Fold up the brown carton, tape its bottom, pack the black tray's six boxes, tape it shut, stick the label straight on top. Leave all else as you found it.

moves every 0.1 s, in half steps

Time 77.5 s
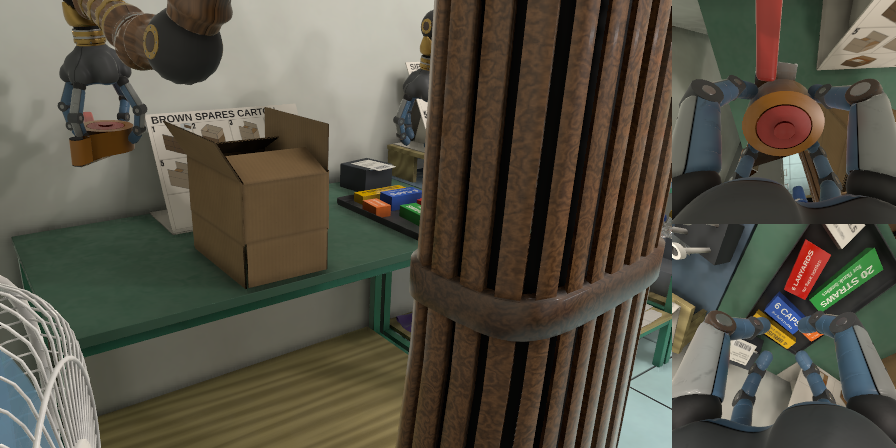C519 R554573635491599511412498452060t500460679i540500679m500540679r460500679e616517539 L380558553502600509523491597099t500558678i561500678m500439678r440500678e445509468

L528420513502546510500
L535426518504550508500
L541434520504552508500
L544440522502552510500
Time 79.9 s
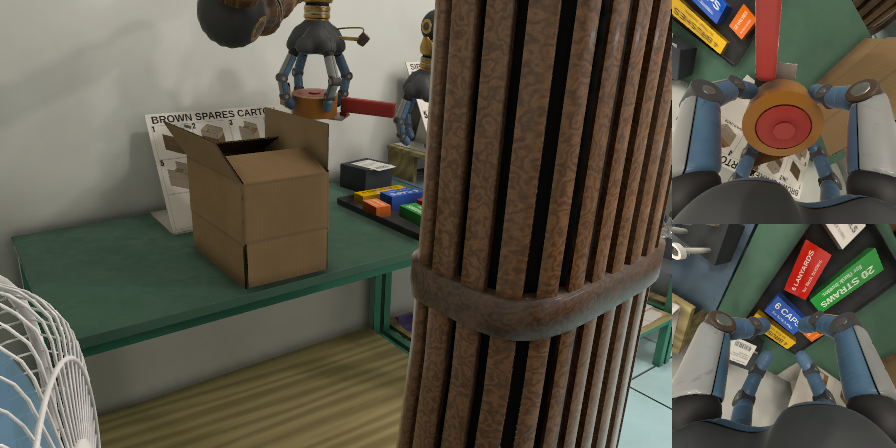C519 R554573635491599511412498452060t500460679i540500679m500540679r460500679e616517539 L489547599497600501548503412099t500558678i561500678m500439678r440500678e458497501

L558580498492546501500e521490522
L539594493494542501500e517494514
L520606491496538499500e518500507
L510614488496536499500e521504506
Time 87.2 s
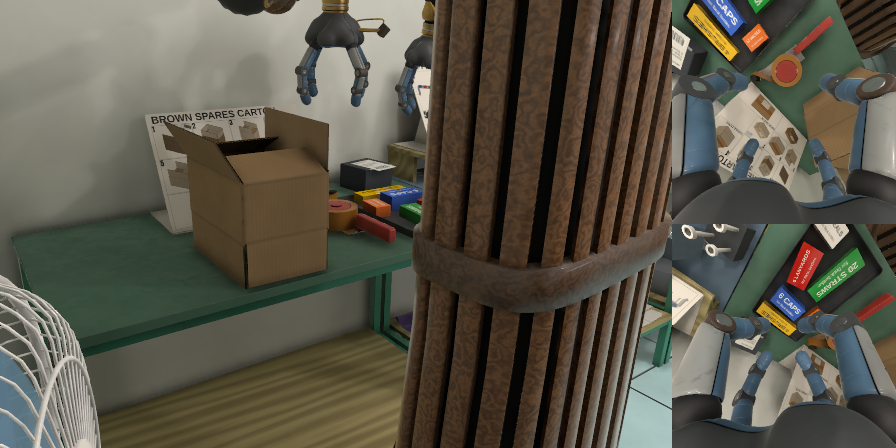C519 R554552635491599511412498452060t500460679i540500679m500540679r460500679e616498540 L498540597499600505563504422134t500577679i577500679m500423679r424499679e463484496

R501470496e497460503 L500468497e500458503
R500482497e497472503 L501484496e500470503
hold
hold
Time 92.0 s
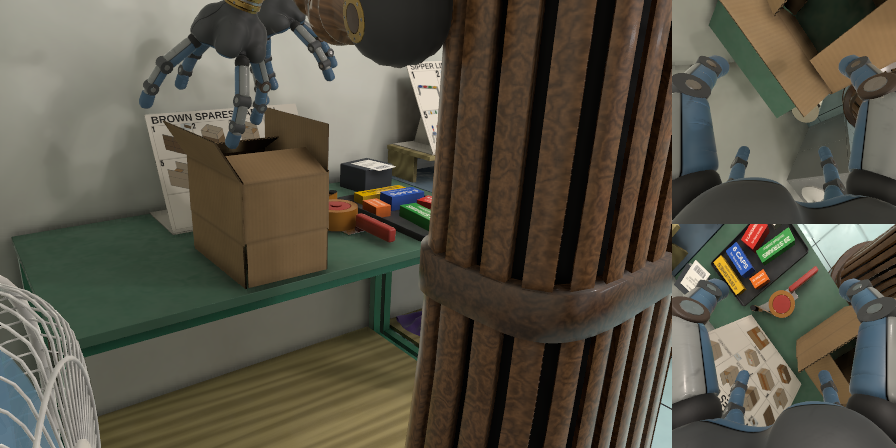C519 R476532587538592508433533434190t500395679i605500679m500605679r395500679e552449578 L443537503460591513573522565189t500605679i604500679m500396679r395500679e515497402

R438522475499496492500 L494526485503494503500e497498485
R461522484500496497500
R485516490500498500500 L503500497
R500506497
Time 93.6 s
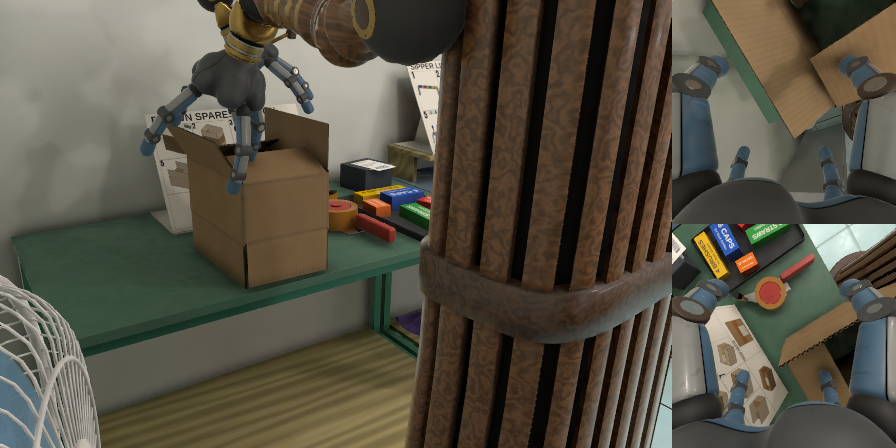C519 R466552581543590505440533427190t500395679i605500679m500604679r395500679e533452566 L441555503458589516567519571189t500605679i604500679m500396679r395500679e517496397

R500540487492504501500 L507540511509504502500
R499532489494512501500 L514532514506512502500
R498518490497522500500m499501499 L523518519502522501500
R495508488500530500500m498503499 L531506522496528502500t500501499
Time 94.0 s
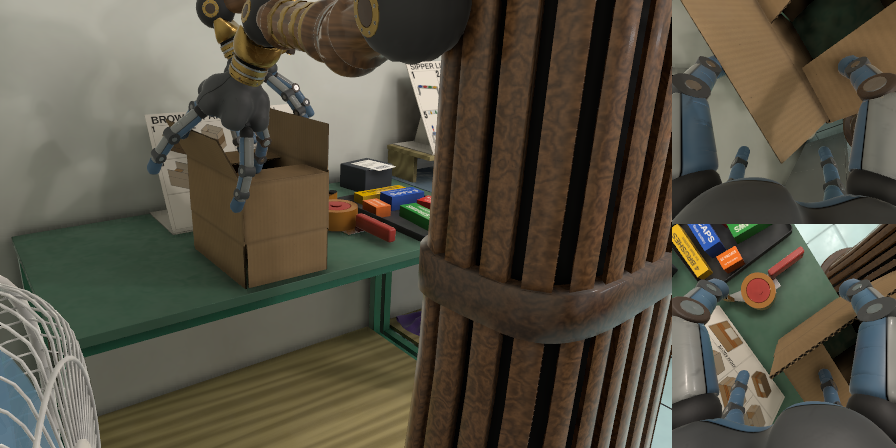C519 R466559579544590498435530430187t500395679i605500679m502602680r395500679e529454561 L443562506458588523571516569188t500604679i605499679m500396679r395500679e517496396

R495502488503536500500m497504499 L531500522493532502500i500502500
R497500487504536501500m496504499 L525500523492536501500t500502499
R500498490506536502500m495504499e509502505 L518498520488536498500i499504500
R502498488507536504500i501504499e522506511 L511498514484534497500i499504500
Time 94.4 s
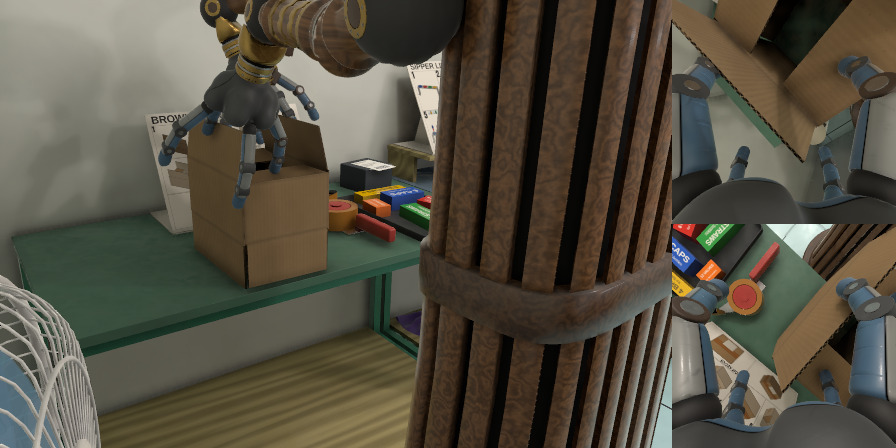C519 R465559576540591486418529451190t500395679i603496680m502605679r395500679e530455561 L449561512465589529587519546188t500604679i605498679m500396679r395500679e514496395

R502498491511534509500i502505499m494502499e541516516 L506496508482532493500t500503500i499505500
R502496494514532514500i503506498 L507494501479528488500
R501492498519530518500i503507499 L508490496479526485500t500501500i500506500
R497494500519528521500i502508499m500499500 L511488493477526481500t500499500i500507500
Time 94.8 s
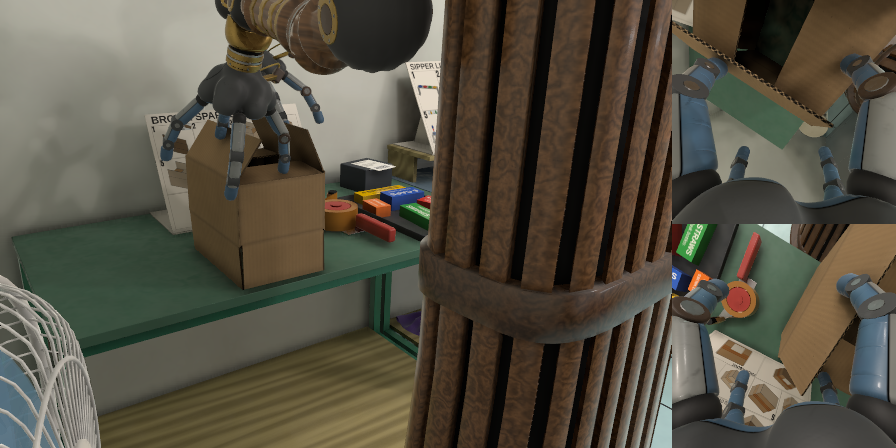C519 R465558576528595487407523472192t500395679i606493678m497607678r395500679e543460566 L450560513477595523595516526191t500606679i605496679m500396679r395500679e508498401

R493498502519528521500m503498501 L512492492475526480500i500508500
R489504504521530522500i498510501 L515500491474526481500t500499500i499509500
R483514505519530524500i496511502 L516512493476526483500i498510501
R483524502516528521500i494512503 L518520494476524483500i496509501
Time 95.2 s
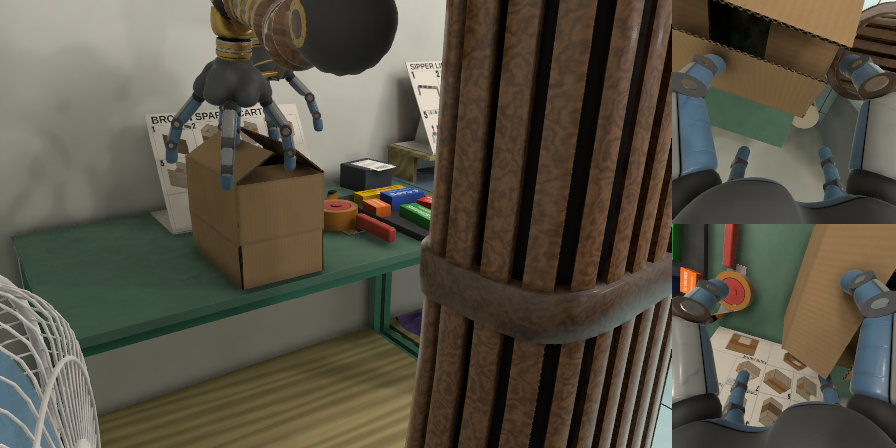C519 R462560577510599495401509492190t500395679i610494676m500605679r395500679e556466565 L452560511493599510600506508190t500605679i608499678m500396679r395500679e500500409

R487526503516522515500i493513503 L515520497480512481500i495508502
R490520502514516511500i493514503 L507516501484500479500i494506502
R496512499i492511503 L501508506488486480500i494504502
R498504499507504504500i492507502 L497502510492476481500i493502502
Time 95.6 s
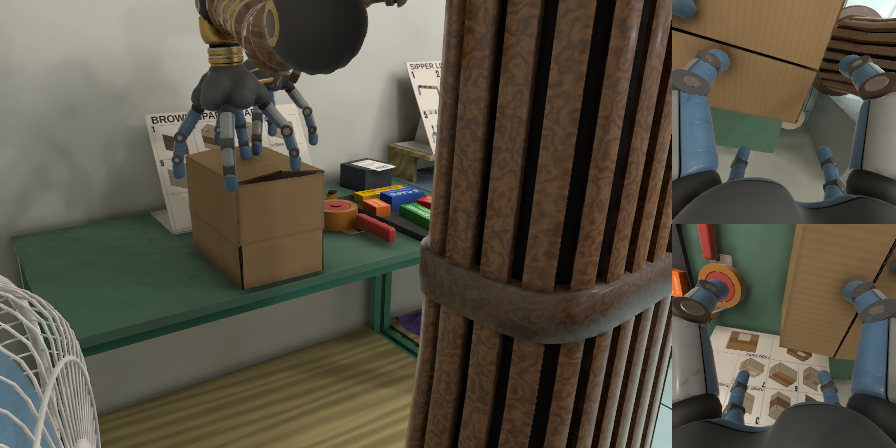C519 R460564578502600500400502502190t500395679i607505678m500605679r395500679e559470562 L454564511506600501600494506190t500605679i607506678m500396679r395500679e493500416

Ri493505502 L494504513498472483500i495501502
Ri493505502 L493510518506470487500i496495501
Ri493500502 L495516519510470490500i498494501
Ri493498502 L496522520515472494500i500492501
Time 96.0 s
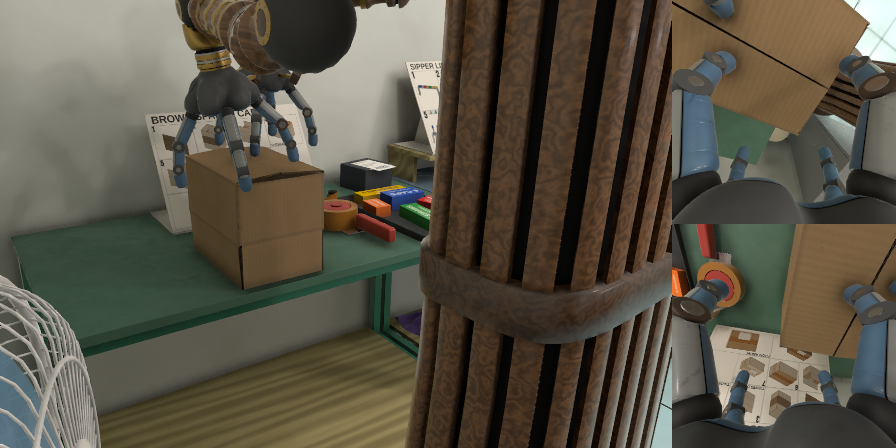C519 R460564578501600501400501503190t500395679i606509679m500605679r395500679e560471562 L454565516517598508594482529190t500605679i601508679m500396679r395500679e491500418

Ri493496502 L499528517518476497500i501492500
Ri493496502 L498532512520482498500i502495500
Ri494499501 L499534504521488499500i501494500
Ri494498501 L500532500520494501500i501493500
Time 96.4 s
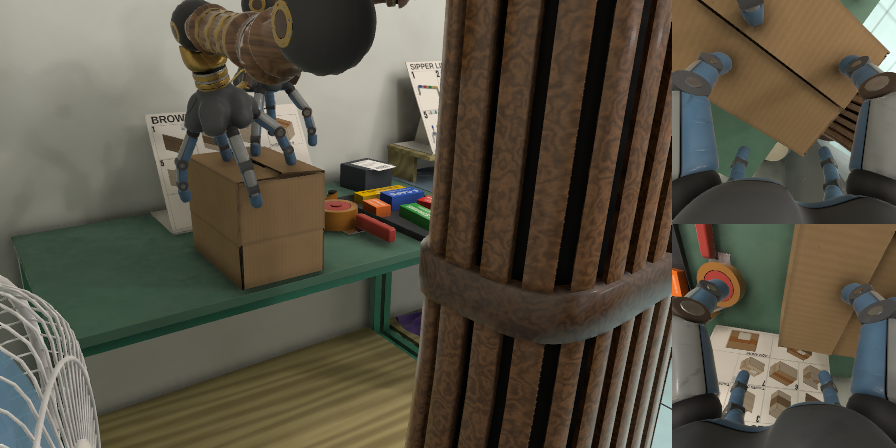C519 R460564578501600501400501503190t500395679i604506679m500605679r395500679e560471562 L453570520516595525590475537190t500605679i604505679m500396679r395500679e497500412

Ri494497501 L503528497513498503500
Ri496496501 L500522497506498502500i498492501
Ri503496500 L500516497500498500500i497491501
Ri505497499 Lt500498501
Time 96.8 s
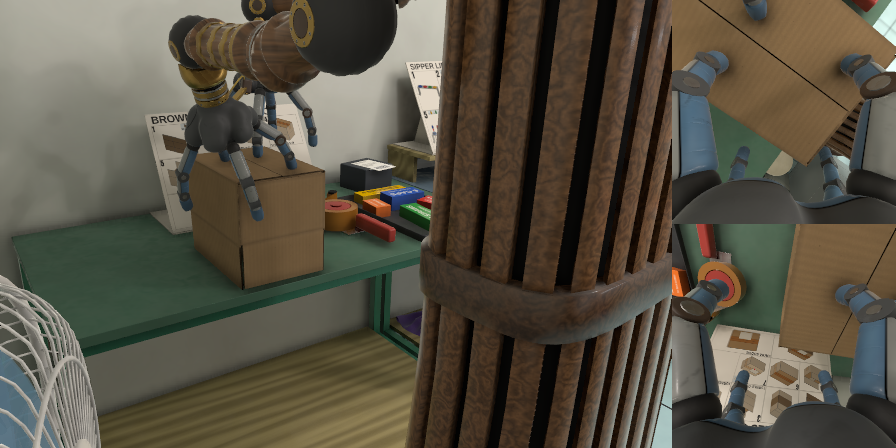C519 R460564578501600502400501504190t500395679i600502680m500605679r395500679e560471562 L453574521515592537589471535191t500607678i607503678m500396679r395500679e501500409

Ri505498499 Lt500497501i495491501
Li495491502
Rt500503500i498500500m500497500r502500500 Li494491502
R503488500t500509500i492500500m500492500r508500500e501492508 Lt500497502i494491502
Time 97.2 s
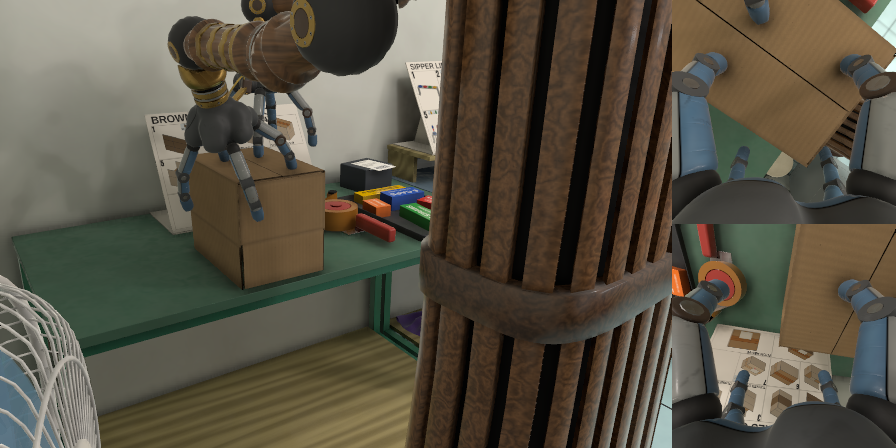C519 R460564578501600502400501504186t500397679i603500679m500603679r396500679e560471562 L454574521516591538589471534191t500606678i607501678m500396679r395500679e501500408

R506476499t500512500i489500500m500488500r511500500e505490512 Lt500497502i493491502
R513462503500504500500t500510500i489500500m500489500r511500500 Lt500496502
R525450505499510502500t500506500i489500500m500489500r510500500 Li492491502
R549450509499524507500t500504500i489500500m500489500r511500500 Lt500496501
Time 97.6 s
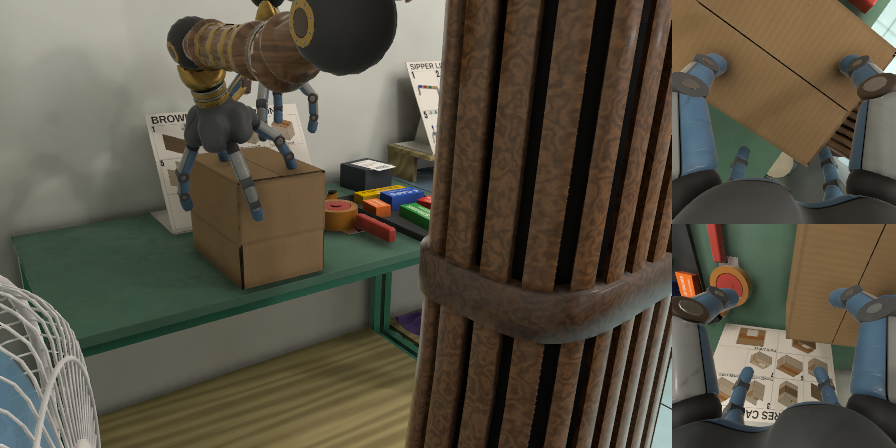C519 R464555579499600503400499510160t500409679i589500679m500589679r410500679e565470564 L453574521516591538589470534190t500606679i607500678m500396679r395500679e501500408

R569460510501538508500t500504500i489500500m500489500r511500500 Li491492503
R578474509500544510500t500506500i489500500m500489500r511500500e588536468 Lt500496501
R576486508500546510500t500507500i489500500m500488500r511500500e584536457 Li490493503
R575492507500546510500t500508500i489500500m500488500r511500500e577540447
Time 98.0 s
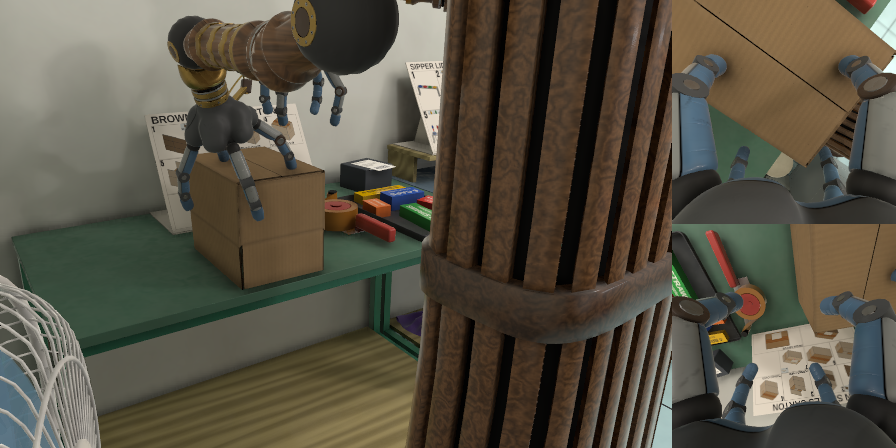C519 R481549582491600505410490542140t500416679i576500679m500576679r423500679e586478557 L454574521516591538589470534189t500604679i607498678m500396679r395500679e501500409

R573496505501546508500t500509500i489500500m500488500r511500500e573532446
R570498506501546508500t500509500i488500500m500488500r511500500e575514465 Li489494503
R569502504501546508500t500509500i488500500m500488500r512500500e580494488
R570522500501550511500t500509500i488500500m500488500r512500500e583488490 Li488495503
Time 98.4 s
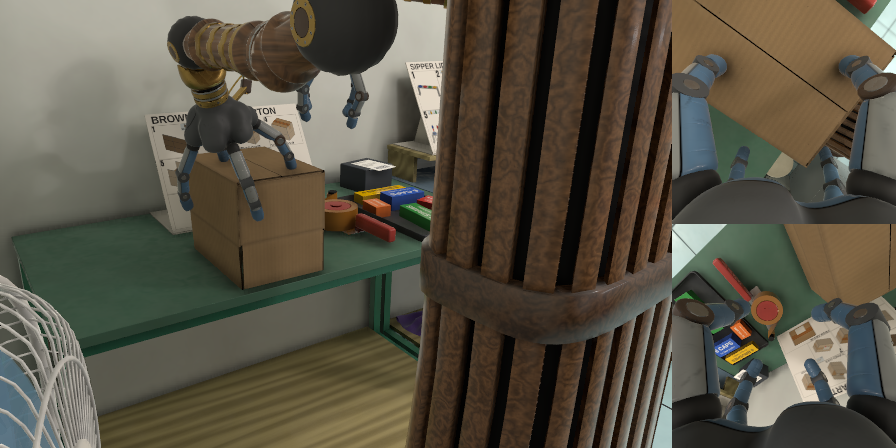C519 R496550584485598510432483571115t500427679i562500679m500562679r436500679e604482548 L454574521516591538589471534189t500605679i607499678m500396679r395500679e501500409

R569542494500556513500t500511500i488500500m500488500r512500500e584488483
R562568484500558513500t500511500i487500500m500488500r513500500e568508455 Li488495503
R553590476500558513500t500512500i487500500m500487500r513500500e545528420 Li487495503
R543602473501558514500t500513500i494500500m500494500r512500500e528534409 Li487496503
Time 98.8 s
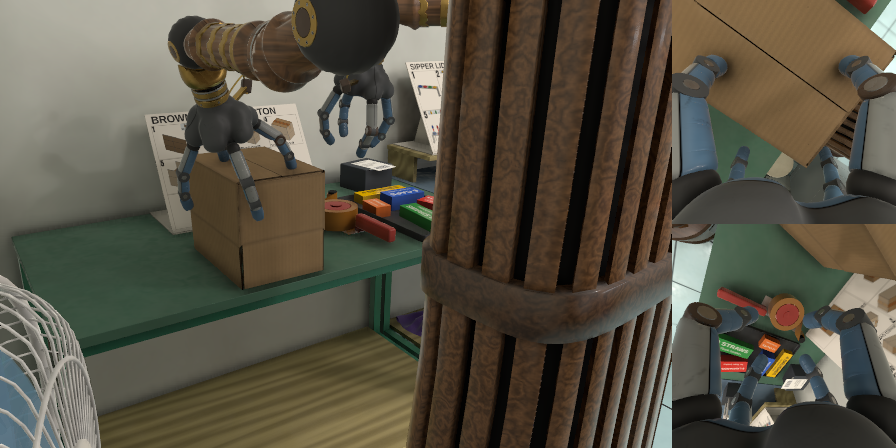C519 R509567581481596518473477593087t500441679i548500679m500548679r451500679e619484537 L454574521516591538589471534189t500605679i606499678m500396679r395500679e501500409

R538604472501558514500t500513500i494500500m500494500r506500500e526514449 Lt500497500
R536598472500554513500t500513500r504500500e523494493
R536588478501548511500t500504499i491500498m500491498r508500498e517488511 Li486496504
R527568483501536508500t500502500i499500500m500499500r501500500e508490512
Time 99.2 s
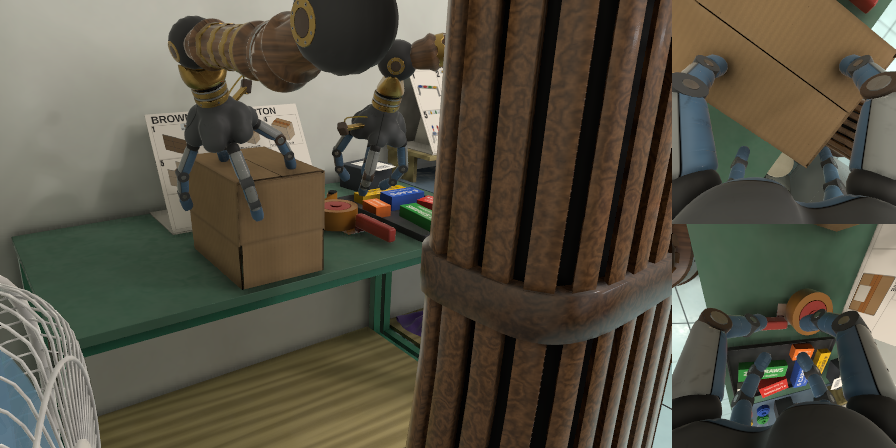C519 R517588576481594527513475596069t500453679i542500679m500542678r458500679e624485531 L453574521515591538589471534190t500605678i606499678m500396679r395500679e501500409

R520544488501524506500t500502500e503498503 Li486497504
R509520492500512503500 Lt500496502
R501504496 Li486497504
hold
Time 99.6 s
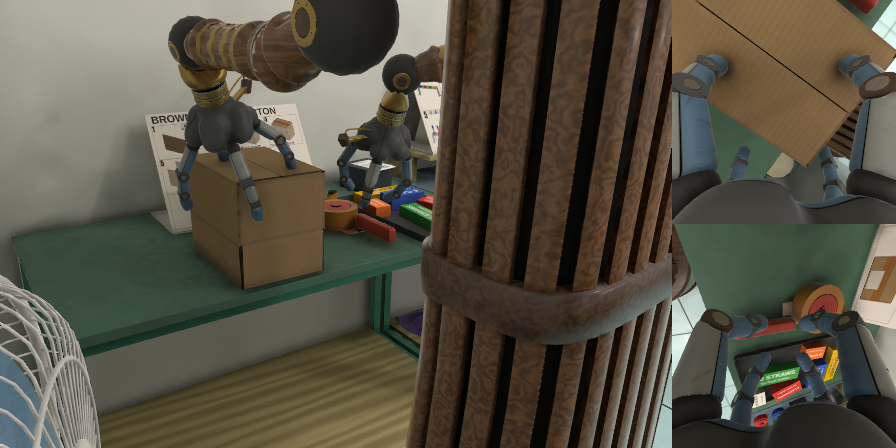C519 R519592575481594529522476595068t500456679i544500679m500543679r457500679e625485530 L453574521515591538589471534190t500605679i606499678m500396679r395500679e501500409

Li485497504
hold
R503500500500498500500
R503500503500494500500
R506498508500486500500
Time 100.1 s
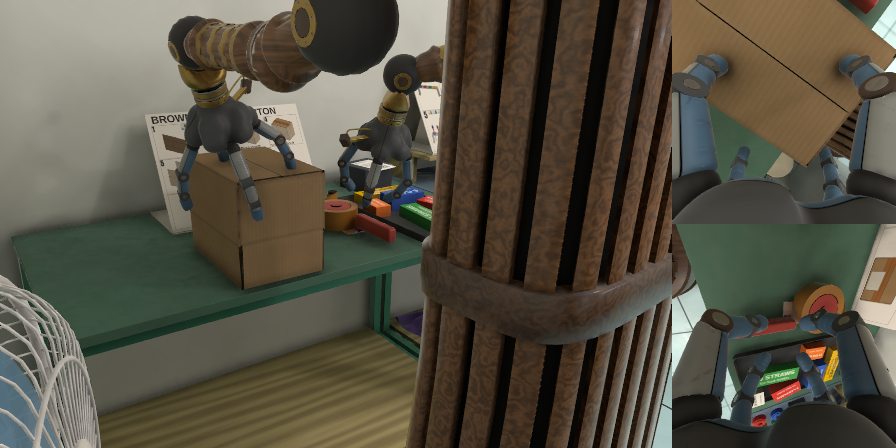C519 R519592576480594528519476595068t500456679i544500679m500543679r456500679e625484531 L453574521515591538589471534190t500605679i606500679m500396679r395500679e501500409

R510498516500478500500 Lt500495502i484497504
R515500520500472500500
R515500523499468502500
R515498523499470502500
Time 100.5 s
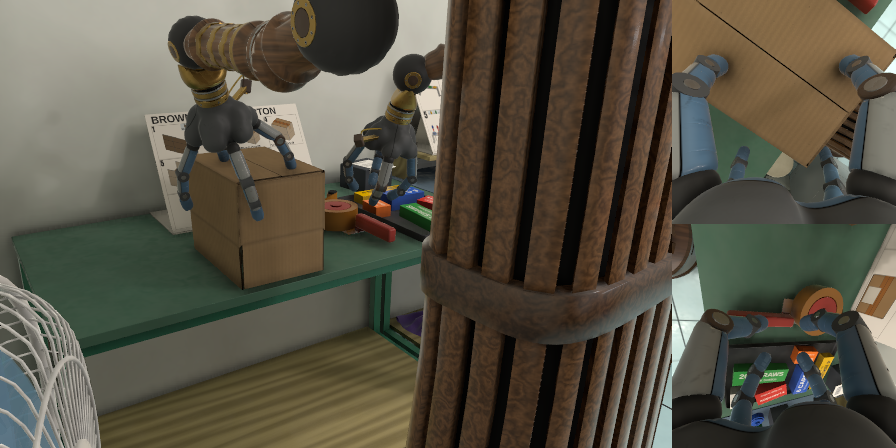C519 R522593580475594523500476597068t500456679i544500679m500544679r456500679e629478541 L453574521515591538589471534190t500605679i606500679m500396679r395500679e501500409

R512496520500474500500
R510498513500480500500 Lt500495501i484498504
R506498508499486502500 Li483498504
R502498504500492500500
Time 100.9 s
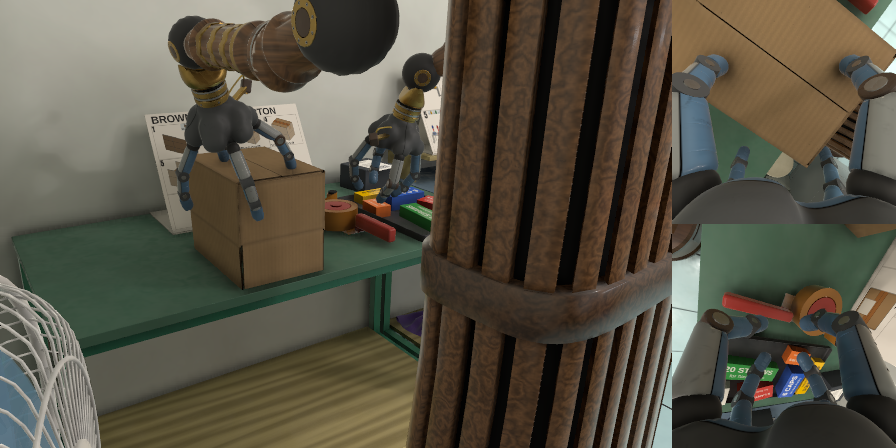C519 R524592583472594520485476596068t500456679i544500679m500544679r456500679e630471549 L453574521515591538589471534190t500605679i606500679m500396679r395500679e501500409

hold
hold
R499498494500504500500
R496498489500510500500
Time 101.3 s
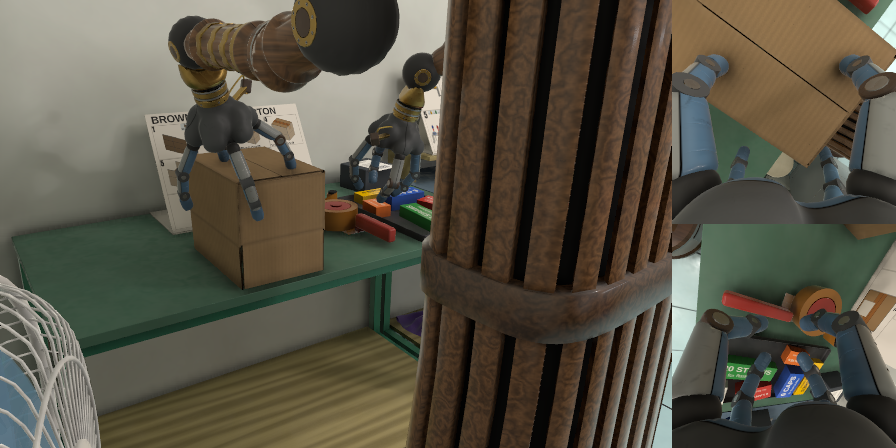C519 R524592583472594519484476596068t500456679i544500679m500544679r456500679e630471550 L453574521515591538589471534190t500605679i605500679m500396679r395500679e501500408

R491498482500516500500
R488498477500522500500 Lt500494502
R485498475500528500500
R482498472500532500500 Li482497505
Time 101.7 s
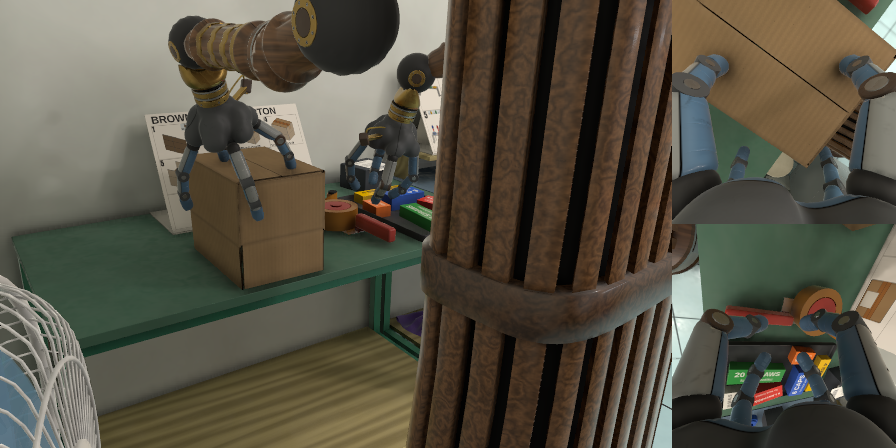C519 R522592579475594523500477597068t500456679i544500679m500544679r456500679e629478540 L453574521515591538589471534190t500605679i605500679m500396679r395500679e501500409

R483498473500530500500
R486498476501526498500
R490498484501518498500e485514483 Li482497504
R493498489500510500500e491502505
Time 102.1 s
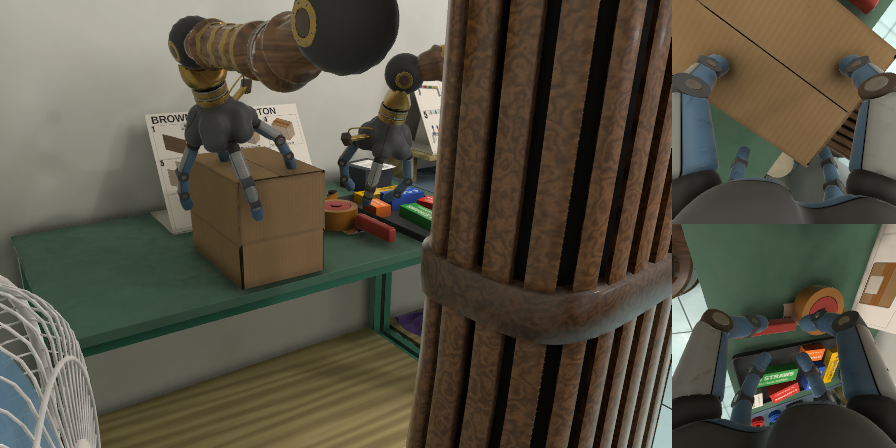C519 R519592575479594527518477596068t500456679i544500679m500544679r456500679e625484532 L453574521515591538589471534190t500605679i605500679m500396679r395500679e501500409

R498500493500506500500e495500506
hold
R500498497
hold
R500500497 Lt500494501
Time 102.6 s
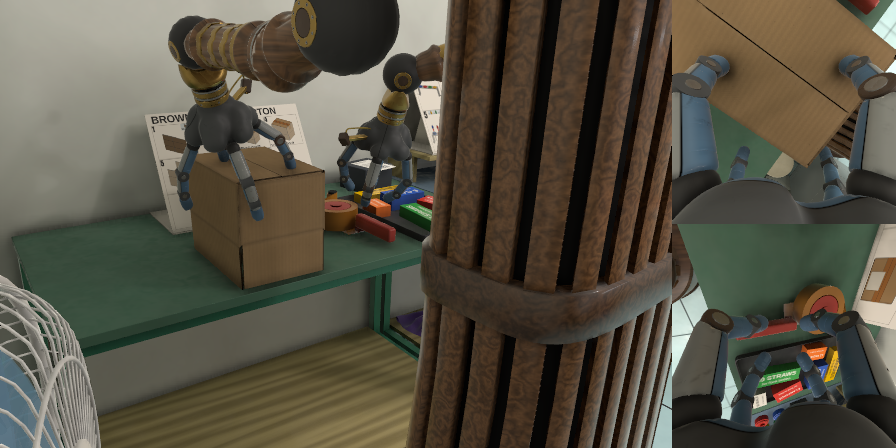C519 R519592575480594528522477595068t500456679i544500679m500544679r456500679e625484533 L453573521515591538589471534190t500605679i605500679m500396679r395500679e501500408

R502510501
R503522505
R504540511501500498500
R504554514
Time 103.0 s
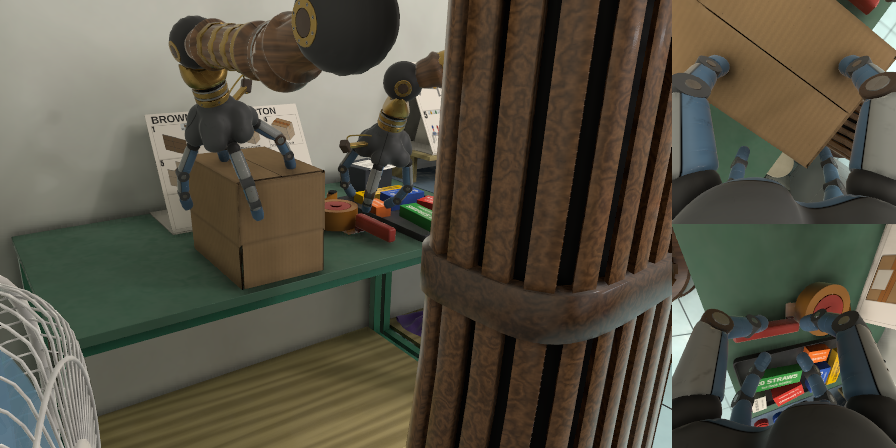C519 R520598576481594528521476595068t500456679i544500679m500544679r456500679e623485532 L453574521515591538589471535189t500604679i605500679m500396679r395500679e501500408

R504560511
R505558507503498500500
R503550503 Lt500495502i483497503
R502538501 Li484497503
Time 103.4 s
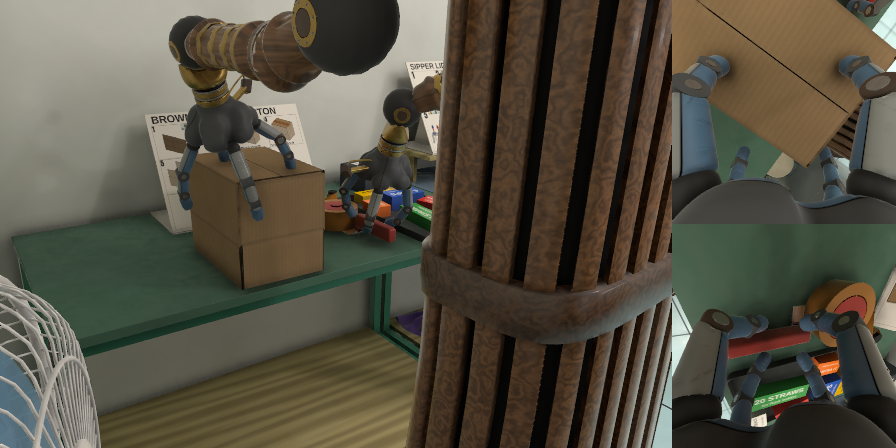C519 R521609578481594528521475595068t500456679i544500679m500544679r456500679e616488530 L453574521515591538589471535189t500604679i604500679m500396679r395500679e501500408

R500524497
R500514497
hold
Li484497504
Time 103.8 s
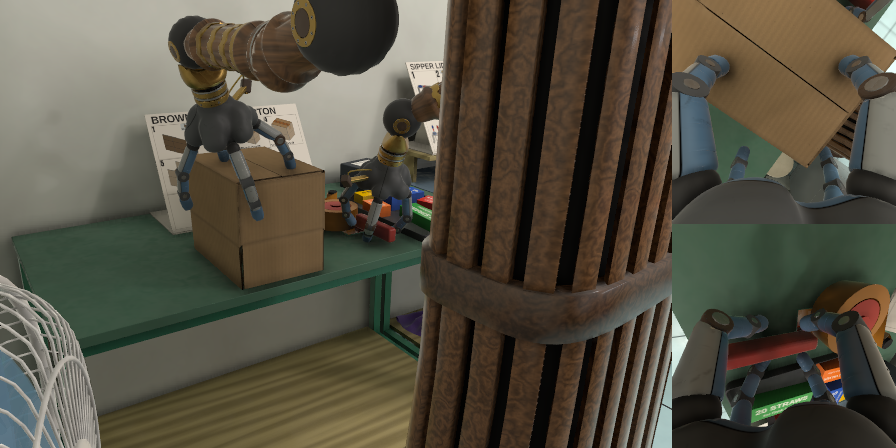C519 R521615579481594529521475595068t500456679i544500679m500544679r456500679e614489529 L453574521515591538589471534189t500605679i604500679m500396679r395500679e501500409

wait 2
Rt500506500i494500500m500495500r506500500
hold
Rt500506500m500494500r506500500
Rt500506500i494500500m500494500r506500500
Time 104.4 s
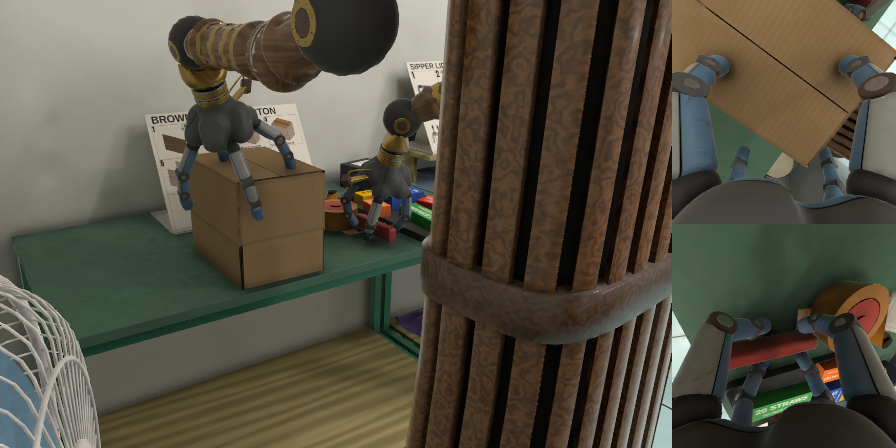C519 R521615579481594529521475595058t500461679i539500679m500539679r461500679e614489529 L453574521515591538589471535189t500605679i604500679m500396679r395500679e501500409

Rt500506500i494500500m500494500r506500500
Rt500506500i494500500m500494500r506500500
Rt500506500i494500500m500494500r506500500
Rt500506500i494500500m500494500r506500500
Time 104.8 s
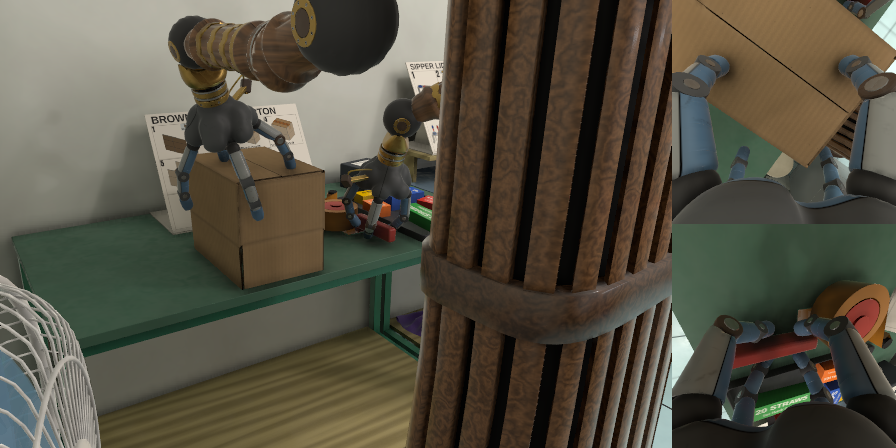C519 R521615579481594529521475595044t500469679i532500679m500533679r468500679e614489529 L453574521515591538589471535189t500605679i604500679m500396679r395500679e501500409

Rt500506500i494500500m500494500r506500500
Rt500506499i494500499m500494499r507500499
Rt500504499i494500499m500494499r502500499 Li485497505
Rt500502499i498500499m500498499r503500499
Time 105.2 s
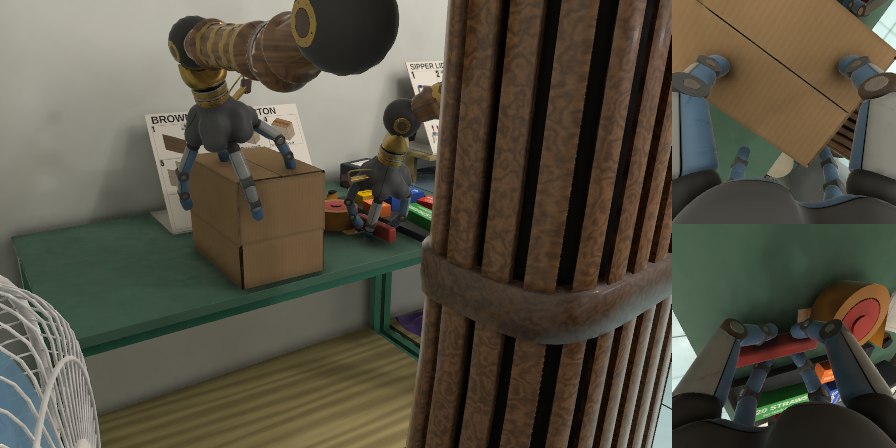C519 R521615579481594529521475595034t500474679i527500679m499528679r472501680e614489529 L453574521515591538589471535189t500605679i605500679m500396679r395500679e501500409

Rt500510495i487500493m501486493r515499492 Lt500496501
Rt500519490i475501486m501474486r528499485
Rt500525485i467501479m501466478r535499478
Ri471503482m504469480r533496479 Li485496503
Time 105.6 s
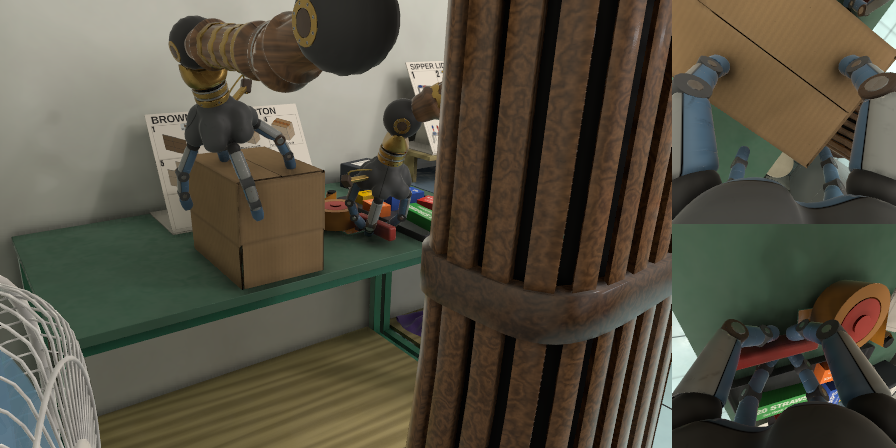C519 R521615579481594529521475595025t500478678i519496676m495522677r477505677e614489529 L453573521515591538589471535189t500605679i604500680m500396679r395500679e501500408

Rt500521487i476506485m507472482r530492481
R500498497500500500500i479511487m510474484r527487483
R500498497i479512487r526485483
Ri479513487m510475484r526484483
Ri479514487m511475484r527483483
Rt499520488i479515487r527482483
Ri479516486m512475484r527480482
Rt499520488i479517486r527479482 Li486496503
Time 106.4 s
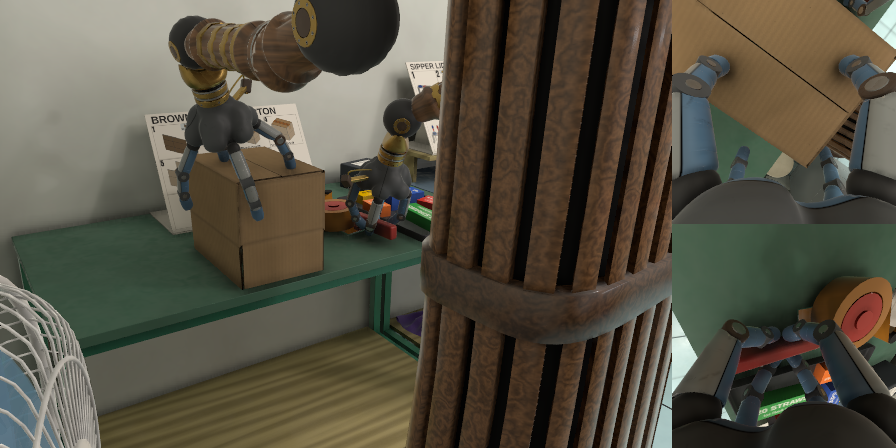C519 R521615579481594529521475595022t500479677i517494675m494520675r480508676e614489529 L453574521515591538589471535189t500605679i604500679m500396679r395500679e501500408

Rt499521488i479518486m513475484r527478482
R500492497
R498480499t499521487i479520485m514475484r527476481
R498462499t499520487i478521485
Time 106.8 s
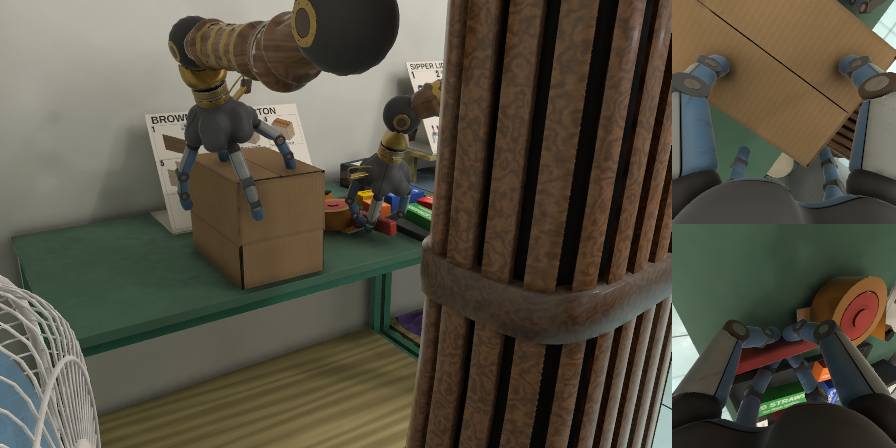C519 R521613579481594528521476595022t500479677i518494675m495520676r480507676e615488530 L453574521515591538589471535189t500605679i604500679m500396679r395500679e501500408

R500440497t499520487i478522484m515474483
R498420499t499520488i477522484
R497406500499502504500t499520488r526476482
R491402505494508508500t498520488m515473482e536476519
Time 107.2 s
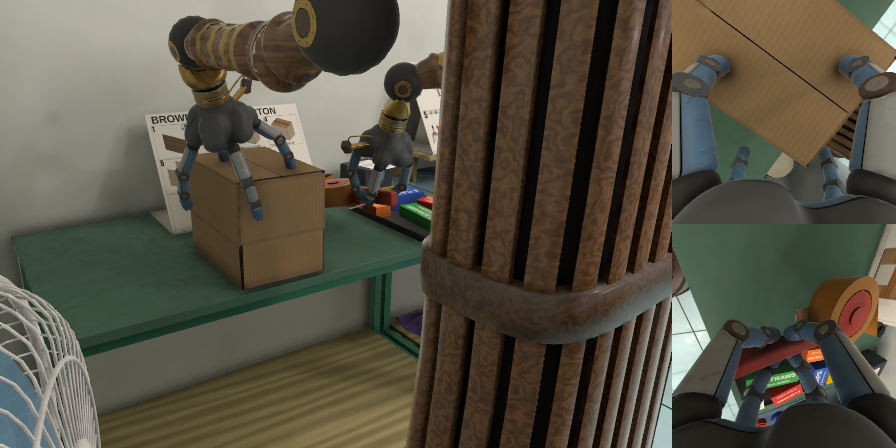C519 R521594579481594527522478595022t500479677i518495676m495521676r480508676e623484532 L453574521515591538589471535189t500605679i604500679m500396679r395500679e501500408

R480404512488512511500t498520488m516473482e523480519
R469406522482518516500t498520488i476522483e515488513
R463408526477524522500t498520488m517473482e508494506
R460408530474528525500t498520488
